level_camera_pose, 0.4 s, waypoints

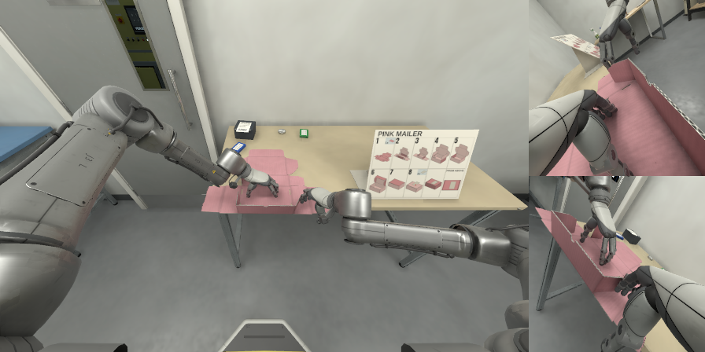R 182 589 396, -4 100 7, -39 -8 92, 86, tips 10 0 134, 24 101 136, 6 104 135, -11 102 131. L -11 620 496, 3 100 1, -99 3 -11, 104, tips 9 9 132, 25 -113 135, 7 -112 136, -11 -113 132. Base. Head 0 45. Camera 637, 0 71 71, 100 0 0
R546647349496600507461492592086t500500500i500500500m500500500r500500500 L497655374503600501401503489104t500500500i500500500m500500500r500500500 B500500500 E500500

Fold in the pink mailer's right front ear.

R531647350498600508483491598080t500503500i500497500m500496500r500497500 L497657374500600500401500488104t500496501m499495500
